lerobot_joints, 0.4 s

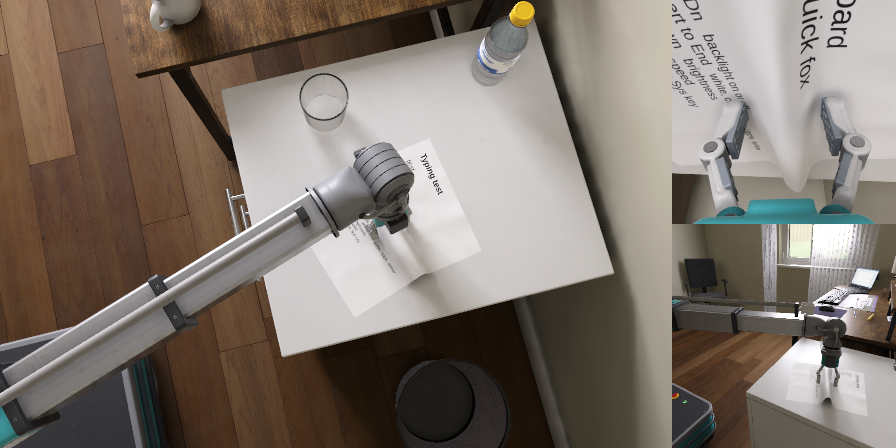R joints 72 211 211 -16 -92 -85, 279 -867 710, -26 -6 -96, 23 -97 0, 47. Torso joints 396. Camera 153 -743 1744, 15 -4 -99, -24 -97 0
{"j1.pos": 71.9, "j2.pos": 211.1, "j3.pos": 211.1, "j4.pos": -15.6, "j5.pos": -91.6, "j6.pos": -85.2, "grip.pos": 67, "t1.pos": 396.4}

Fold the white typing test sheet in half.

{"j1.pos": 71.5, "j2.pos": 211.1, "j3.pos": 211.1, "j4.pos": -16.9, "j5.pos": -91.7, "j6.pos": -84.9, "grip.pos": 55, "t1.pos": 395.4}
